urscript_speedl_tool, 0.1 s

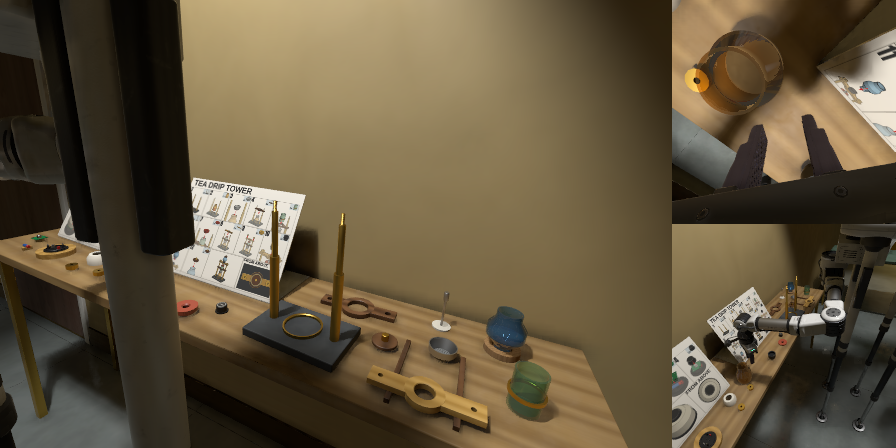R -539 342 830, 0 100 0, 84 0 53, 36. Base. Camera 432, 2 28 96, 100 -6 0

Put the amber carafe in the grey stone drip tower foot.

speedl(in_tool([0.000, 0.000, -0.019, 0.00, 0.00, 0.00]), a=5)
rq_move(165)
set_base([0.000, 0.000, 0.00])
